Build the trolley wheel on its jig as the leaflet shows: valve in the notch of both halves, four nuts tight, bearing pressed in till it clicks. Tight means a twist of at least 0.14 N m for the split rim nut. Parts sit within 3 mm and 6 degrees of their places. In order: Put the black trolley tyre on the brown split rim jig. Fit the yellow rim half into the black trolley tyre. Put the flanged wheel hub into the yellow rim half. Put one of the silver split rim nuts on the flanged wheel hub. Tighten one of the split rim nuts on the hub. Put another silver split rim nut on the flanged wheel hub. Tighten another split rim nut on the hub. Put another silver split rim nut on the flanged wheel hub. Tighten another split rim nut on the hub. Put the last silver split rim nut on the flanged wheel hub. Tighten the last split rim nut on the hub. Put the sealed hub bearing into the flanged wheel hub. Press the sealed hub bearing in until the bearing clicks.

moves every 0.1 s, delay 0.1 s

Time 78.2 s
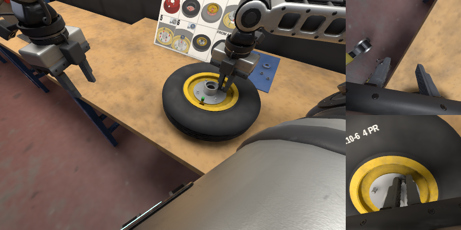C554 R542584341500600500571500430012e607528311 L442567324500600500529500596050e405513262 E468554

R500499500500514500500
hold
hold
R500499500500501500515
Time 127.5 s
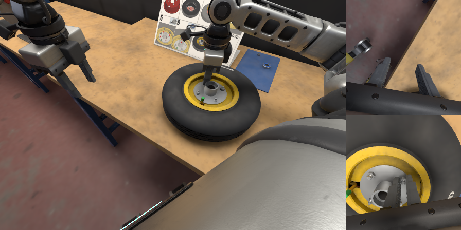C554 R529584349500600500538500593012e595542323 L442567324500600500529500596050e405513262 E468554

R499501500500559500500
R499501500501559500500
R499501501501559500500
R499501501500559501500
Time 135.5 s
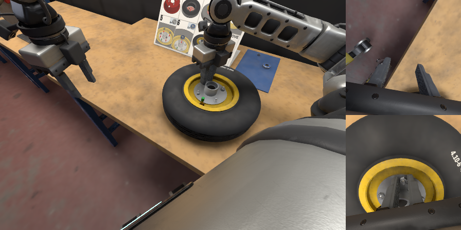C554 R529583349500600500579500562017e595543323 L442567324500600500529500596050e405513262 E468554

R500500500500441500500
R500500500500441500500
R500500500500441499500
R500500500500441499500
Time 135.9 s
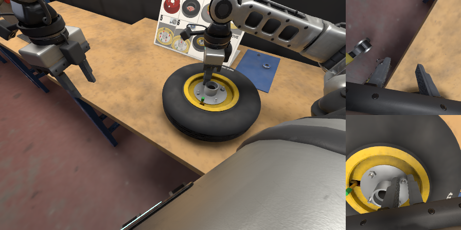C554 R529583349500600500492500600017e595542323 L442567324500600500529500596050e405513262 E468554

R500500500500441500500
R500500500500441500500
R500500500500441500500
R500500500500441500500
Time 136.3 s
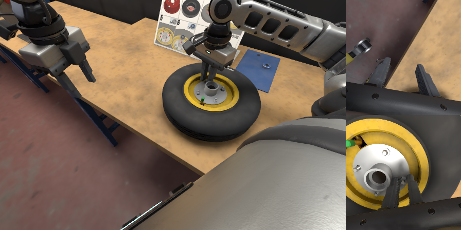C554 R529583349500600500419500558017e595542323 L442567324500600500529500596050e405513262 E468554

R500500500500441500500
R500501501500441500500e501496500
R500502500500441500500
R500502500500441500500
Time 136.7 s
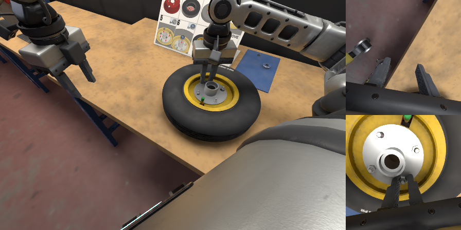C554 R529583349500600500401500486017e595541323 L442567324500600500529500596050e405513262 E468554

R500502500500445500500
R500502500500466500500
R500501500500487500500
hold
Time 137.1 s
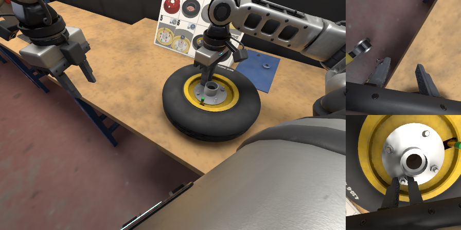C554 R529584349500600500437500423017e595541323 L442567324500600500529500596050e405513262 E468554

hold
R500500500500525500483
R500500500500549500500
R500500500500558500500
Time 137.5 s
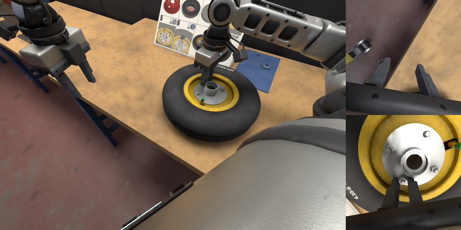C554 R529584349500600500427500431014e595541323 L442567324500600500529500596050e405513262 E468554

R500500499500559501500
R499500499500559501500
R499500499500559500500
R499500499500559500500
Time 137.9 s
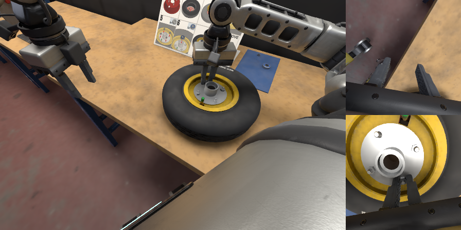C554 R529584349500600500402500522014e595542322 L442567324500600500529500596050e405513262 E468554

R499500499500559500500
R498500499500559500500
R498500500500559501500e499499501
R498500500500558501500
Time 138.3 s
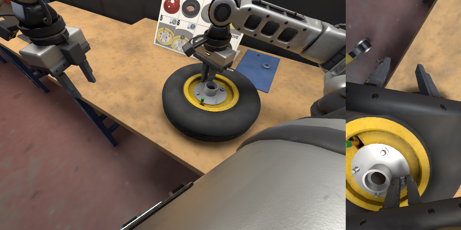C554 R529584349501600500445500583014e595543322 L442567324500600500529500596050e405513262 E468554

R498500500500558501500
R498499500500559501500
R498499501501559501500
R498499501501559501500
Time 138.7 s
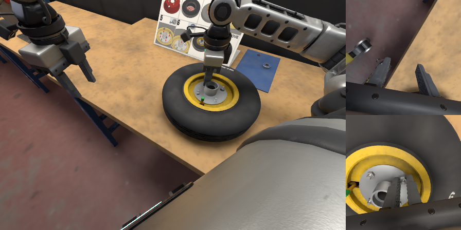C554 R529584348501600500538500592014e595542322 L442567324500600500529500596050e405513262 E468554

R498499501501559500500
R498499502501559500500
R498499502501559500500
R498499502501559500500
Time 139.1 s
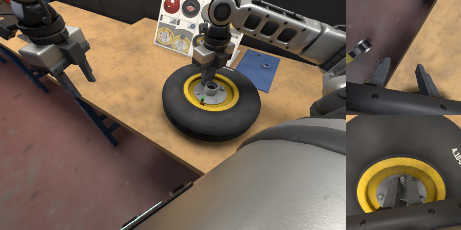C554 R529584348501600499591500541014e594543322 L442567324500600500529500596050e405513262 E468554

R499499502501559500500e501498500
R499499502501559500500
R499499502501559500500
R500499502501559500500
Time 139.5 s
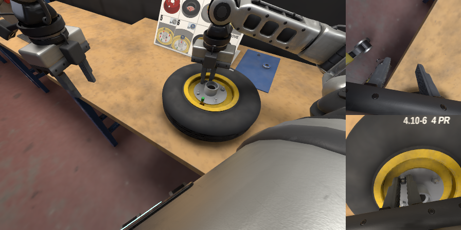C554 R529584348500600499585499447014e594544323 L442567324500600500529500596050e405513262 E468554

R500499502501556500500
R500499502501535500500
R500499501501513500500
hold
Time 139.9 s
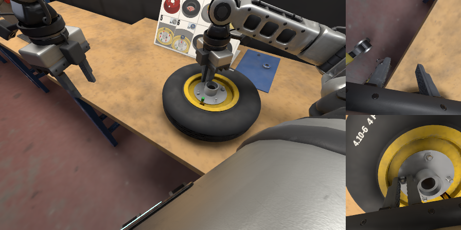C554 R529584348500600499536499407014e594544322 L442567324500600500529500596050e405513262 E468554

hold
R501498501501476500514
R501497501501451500503
R501497500500441499500
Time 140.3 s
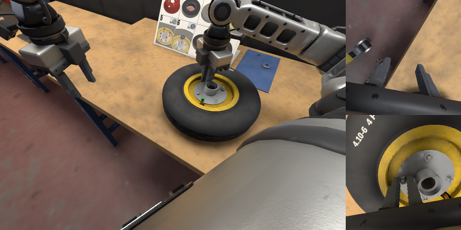C554 R528584349499600500556501417024e595544322 L442567324500600500529500596050e405513262 E468554

R500497500500441500500
R499500500500441500500
R500500500500441500500
R500500500500441500500
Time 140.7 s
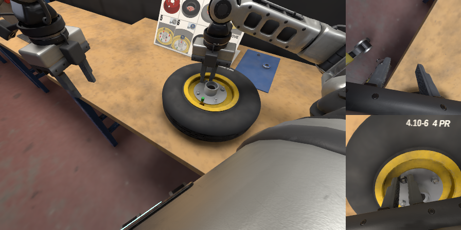C554 R529583349500600500600500490017e594543323 L442567324500600500529500596050e405513262 E468554

R500500500500441500500
R500500500500441500500
R500500500500441500500
R500500500500441500500
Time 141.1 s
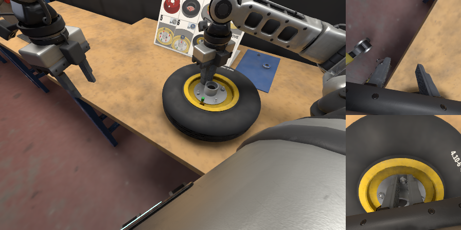C554 R529583349500600500579500562017e595543323 L442567324500600500529500596050e405513262 E468554

R500500500500441500500
R500500500500441500500
R500500500500441500500
R500500500500441500500e501497500
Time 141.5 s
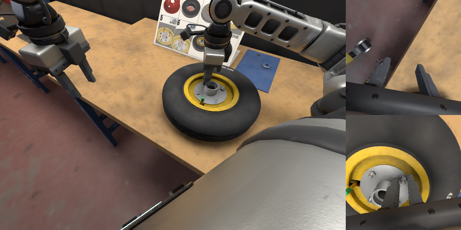C554 R529583349500600500492500600017e595542323 L442567324500600500529500596050e405513262 E468554

R500500500500441500500
R500500500501441500500
R500500500501441500500
R500500500500441500500
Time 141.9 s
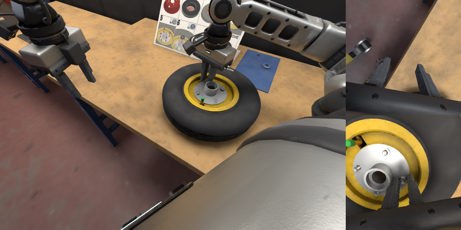C554 R529583349500600500425500566017e595542323 L442567324500600500529500596050e405513262 E468554

R500500500500442500500
R500501500500442500500
R500502501500441500500
R500503501500441500500
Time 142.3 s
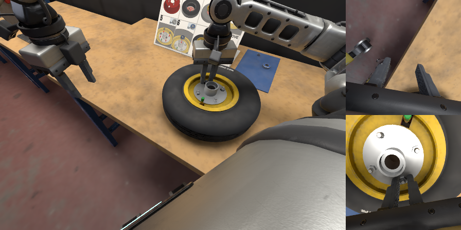C554 R529583349500600500403500475017e595542323 L442567324500600500529500596050e405513262 E468554

R500502500500445500500
R500501499500465500500
R500500500500487500500
R500500500
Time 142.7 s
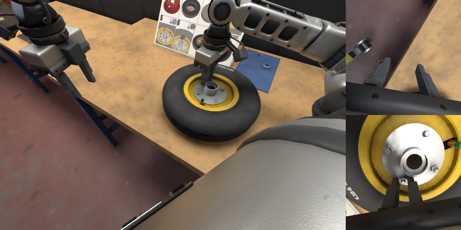C554 R529584349500600500436500423017e595542323 L442567324500600500529500596050e405513262 E468554

hold
R500500500500504500483
R500500500500523500500
R500500500500545500500
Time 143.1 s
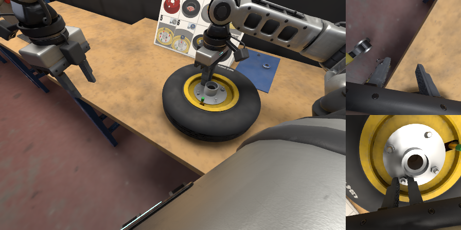C554 R529584349500600500433500426013e595542323 L442567324500600500529500596050e405513262 E468554

R500500500500555500500e501497500
R500500500500557500500
R499500499500557500500
R499500499500557500500
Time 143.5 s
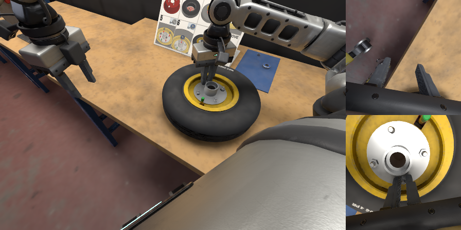C554 R529584349500600500401500487012e595541323 L442567324500600500529500596050e405513262 E468554

R499500499500557500500
R499500499500557500500
R498500500500556500500
R498500500500556500500
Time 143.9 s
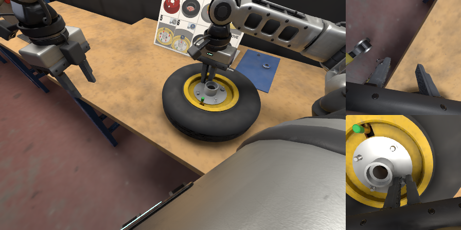C554 R529584349500600500432500573012e595542322 L442567324500600500529500596050e405513262 E468554

R498500500501557501500
R498500500501557501500
R498500500500557501500
R498500501500557500500
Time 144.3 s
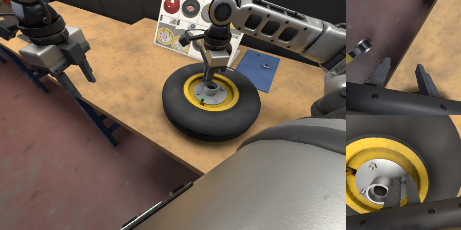C554 R529584349500600500509500600012e595543322 L442567324500600500529500596050e405513262 E468554

R498500501500557500500
R498500501501557501500
R498500501501557501500
R498500501501557501500e500499500
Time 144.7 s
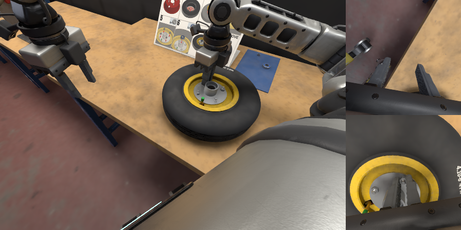C554 R529584348501600500580500560012e595544322 L442567324500600500529500596050e405513262 E468554

R498500502501557500500
R499500502501557500500
R499500502501557500500
R499500502501557500500
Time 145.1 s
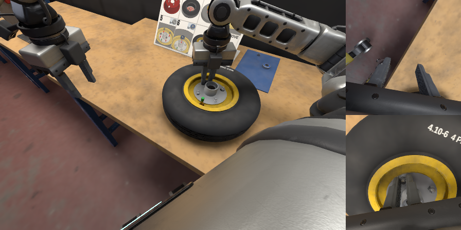C554 R529584348501600499600499490012e594544323 L442567324500600500529500596050e405513262 E468554

R499500502501557500500
R499500502501553500500
R500499501501534500500
hold
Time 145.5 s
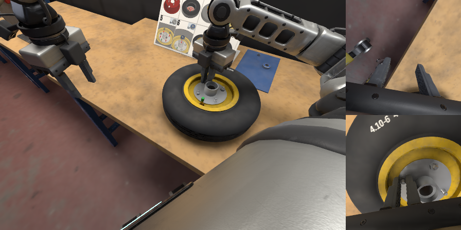C554 R529584348500600499561499421012e594545323 L442567324500600500529500596050e405513262 E468554

R500499501
hold
R500499501501504500500
R500499501501523500500
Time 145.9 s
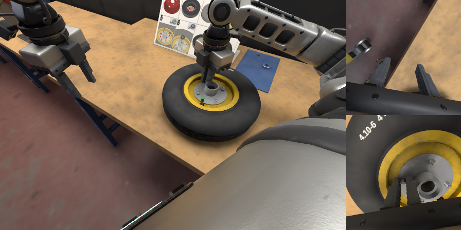C554 R529584348500600500552499414012e594545322 L442567324500600500529500596050e405513262 E468554

R500499501500540500500e501498500
R500499501500531500500
R500499501501513500500
hold
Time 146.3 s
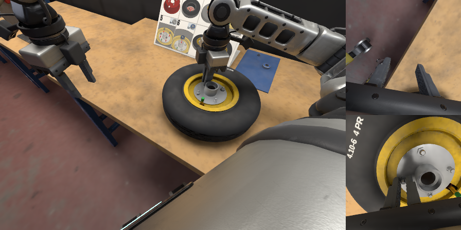C554 R529584349500600499515499401012e594545322 L442567324500600500529500596050e405513262 E468554

hold
R500498501500477500514
R500497501500454500505
R500497500500444500500
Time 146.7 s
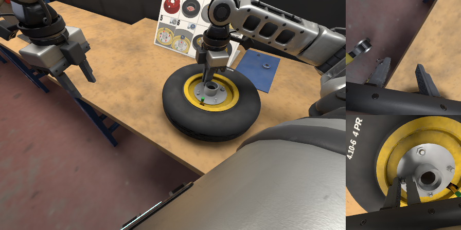C554 R529584349500600500524500403024e594544322 L442567324500600500529500596050e405513262 E468554

R500498500500443500500
R500499500500443500500
R500500500500444500500
R500501500500444500500
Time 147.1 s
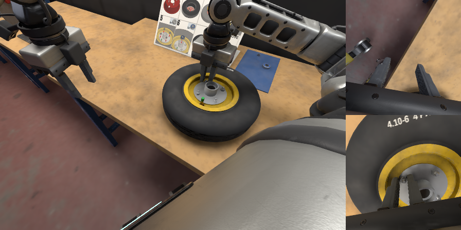C554 R529583349500600500593500463017e594544323 L442567324500600500529500596050e405513262 E468554

R500502500500443500500
R500503500500443500500
R500503500500447500500
R500502500500467500500
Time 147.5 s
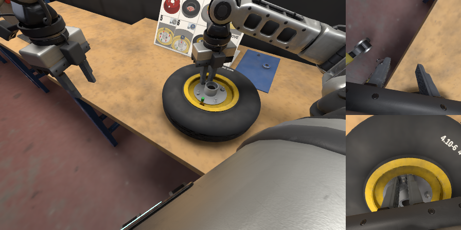C554 R529584349500600500594500534017e595543322 L442567324500600500529500596050e405513262 E468554

R500500500500488500500
hold
hold
R500500500500523500483
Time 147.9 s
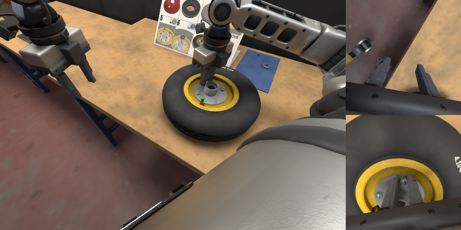C554 R529584349500600500580500560017e595543322 L442567324500600500529500596050e405513262 E468554

R500500500500543500500
R500501499500533500500
R500501499500513500500
hold
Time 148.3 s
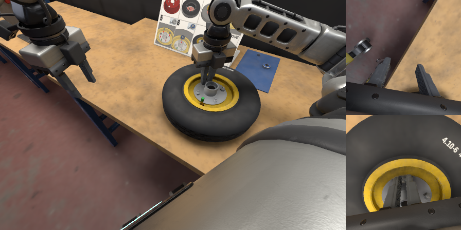C554 R529584349500600501597500525012e595544322 L442567324500600500529500596050e405513262 E468554

hold
hold
hold
R499500499499511500500
R499500499499520500500
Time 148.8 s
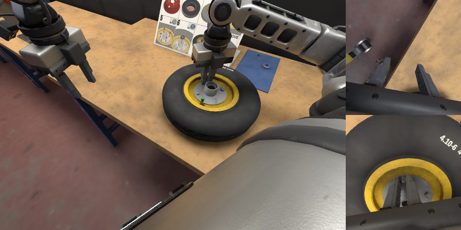C554 R529584349500600500598500518013e595544322 L442567324500600500529500596050e405513262 E468554

R499500500500516500500
R499500500500507500500
hold
hold
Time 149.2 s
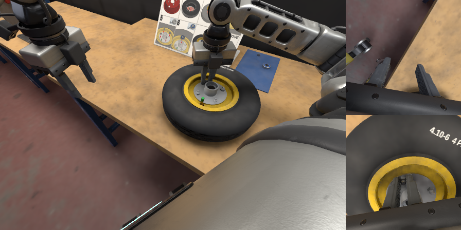C554 R529584349501600500600499504013e594544322 L442567324500600500529500596050e405513262 E468554

R499500500500501501514
R499500500500501501504
R499495500
R500484500
R506475505499494500500
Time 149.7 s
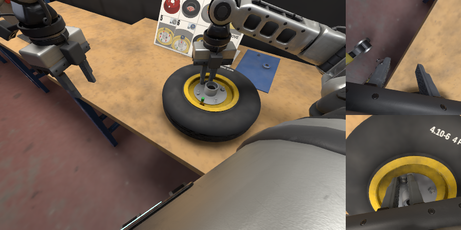C554 R529582349500600500600500503017e594543323 L442567324500600500529500596050e405513262 E468554

R518470513497483499500
R531476522495472498500
R540488529493463497500e506486498
R545497533492458496500e504488499
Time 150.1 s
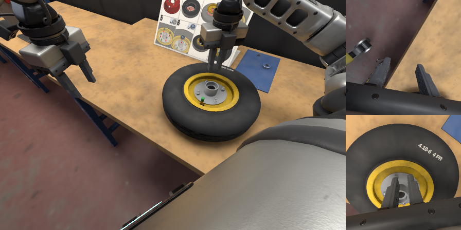C554 R538572356502600495594500533017e596539323 L442567324500600500529500596050e405513262 E468554

R546501534493456495500e500494501
R545503533494456494500e498493503
R543503532495456493500e497493504
R543502533497455492500e498494503
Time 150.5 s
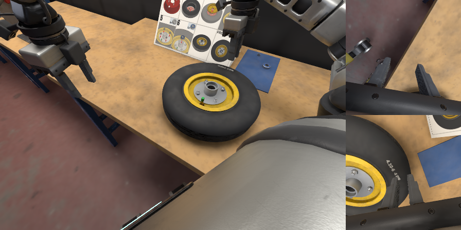C554 R557572370515598489556501583017e595535324 L442567324500600500529500596050e405513262 E468554

R542502533498455491500
R541502534499455490500
R540502535501455490500
R540502536503455491500
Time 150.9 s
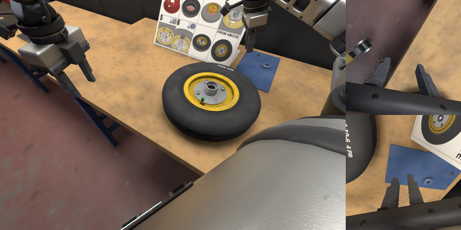C554 R575572384530595501494501600017e596534323 L442567324500600500529500596050e405513262 E468554

R541501536504455491500
R541502538505455492500
R541502540506455493500
R540502540507457494500
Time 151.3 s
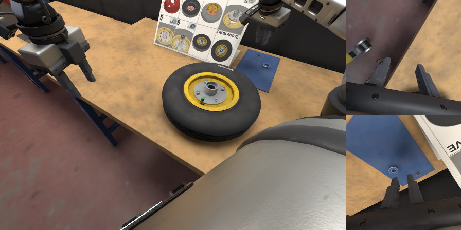C554 R592573400531591527434500575017e602531318 L442567324500600500529500596050e405513262 E468554

R539501539508460495500
R534500533507468496500
R525500524506477498500
R514500515504486499500
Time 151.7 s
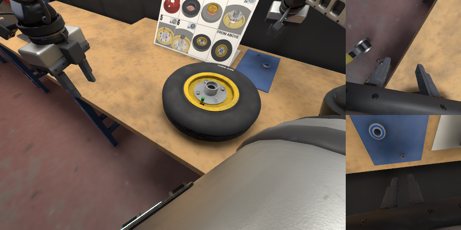C554 R606574414518587546407500536017e603531317 L442567324500600500529500596050e405513262 E468554

R506500507
hold
hold
hold
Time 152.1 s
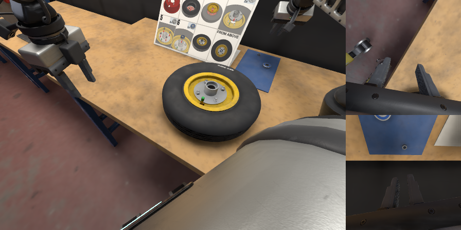C554 R610574418513585551403500524017e602532317 L442567324500600500529500596050e405513262 E468554

R498511502500501500507
R496523504
R494535506500502500500
R494540507500504500500
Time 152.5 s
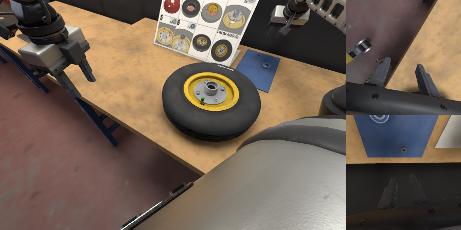C554 R609580419513585551403500525024e600534319 L442567324500600500529500596050e405513262 E468554

R495540505500503500500
R497534503500502500500
R499525501
R499518501
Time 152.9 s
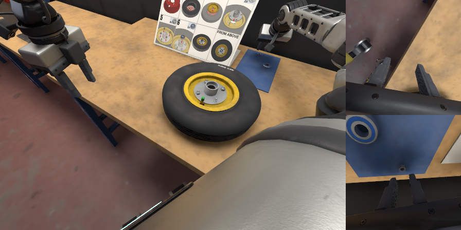C554 R607596421515585550404500529024e596539322 L442567324500600500529500596050e405513262 E468554

R500509500
hold
hold
R500500500
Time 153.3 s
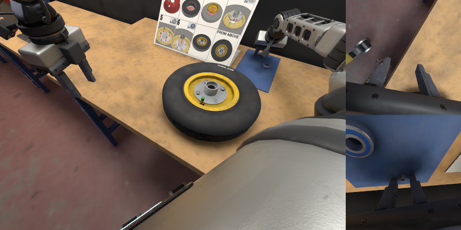C554 R607599421515585550404500529024e596540322 L442567324500600500529500596050e405513262 E468554

R500500500500500500476
hold
hold
hold
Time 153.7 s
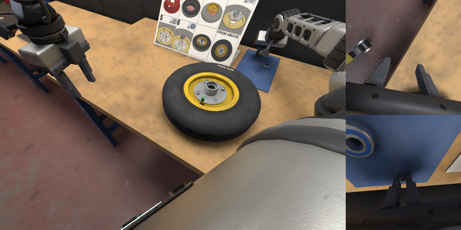C554 R607599421515585550404500529012e596540322 L442567324500600500529500596050e405513262 E468554

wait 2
R500488500500501500500
R500473500
R500456500500504500500
R500445500500506500500
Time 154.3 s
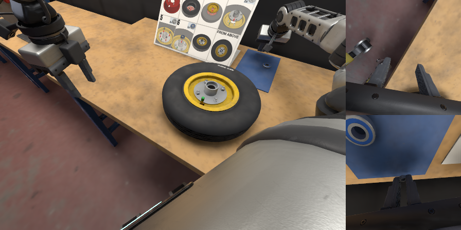C554 R607592421516585550405500531012e597538321 L442567324500600500529500596050e405513262 E468554

R501438500500508500500
R501437499500509500500
R499437499500510500500
R496437498500510500500
